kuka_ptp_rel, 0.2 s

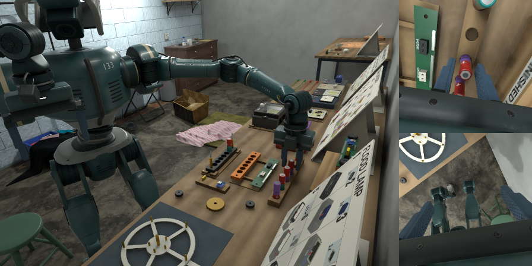R joints -37 141 58 112 -52 81 -121, 379 -161 1082, 0 0 -100, 0 -100 0, 110. L joints 86 52 -97 60 -87 80 -62, 552 441 854, 0 0 -100, 94 34 0, 33. Torso joints 353. Base. Camera 969 -195 1328, -74 51 -44, 59 80 -6

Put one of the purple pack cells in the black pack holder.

L: GRIP(2.2)
